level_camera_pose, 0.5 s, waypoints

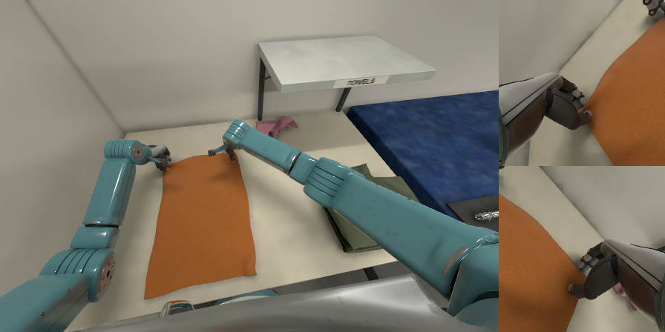R -77 543 482, 0 100 0, -28 0 96, 38, tips 14 19 124, 21 72 125, 4 72 125. L -322 545 425, 0 100 0, 8 0 -100, 16, tips 16 -34 122, 20 -63 123, 4 -68 124. Base. Head -8 52. Camera 560, 0 79 62, 100 0 0
R481636371500600500472500596038t500500500i500500500m500500500 L419636356500600500508500400016t500500500i500500500m500500500 B500500500 E500500

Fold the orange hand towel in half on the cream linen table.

R481636371500600500472500596009t502519497i500488498m500491498 Lt500501501i500500501m500503501
